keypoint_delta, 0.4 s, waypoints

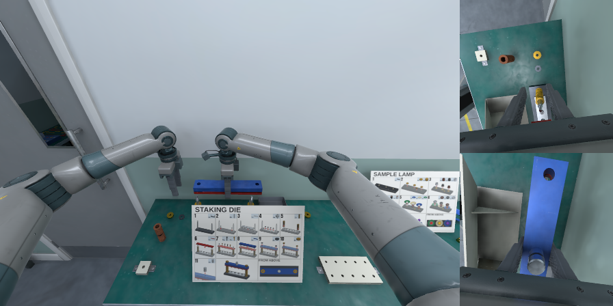R -8 533 506, 0 100 -1, 1 1 100, 50. L -237 525 507, 0 100 0, 0 0 100, 46. Base. Camera 1553, 0 55 83, 100 0 0

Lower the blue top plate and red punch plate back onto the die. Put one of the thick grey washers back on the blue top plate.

R480518500500500511499499490 L500499499500500501501500501 B500500500
